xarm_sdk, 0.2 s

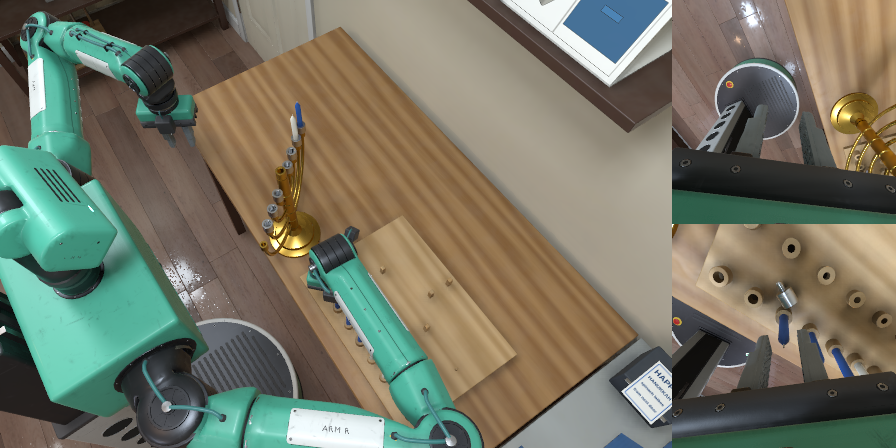R 425 -160 106, 0 0 -100, 66 -75 0, 28. L 326 289 282, 0 0 -100, 83 -56 0, 34. Base. Camera 226 -487 1146, 26 40 -88, 81 -58 -3
right.set_servo_cartesian([424.7, -159.5, 105.8, 179.9, -0.3, 41.2])
right.set_gripper_position(214)
left.set_servo_cartesian([325.7, 289.3, 281.7, -180.0, 0.0, 56.2])
left.set_gripper_position(260)
base.move(0.0, 0.0, 0.0)

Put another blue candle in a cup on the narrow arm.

right.set_servo_cartesian([425.0, -159.9, 85.1, 179.9, -0.3, 41.2])
left.set_servo_cartesian([325.8, 289.3, 281.6, -180.0, 0.1, 56.2])
base.move(0.0, -0.2, 0.0)
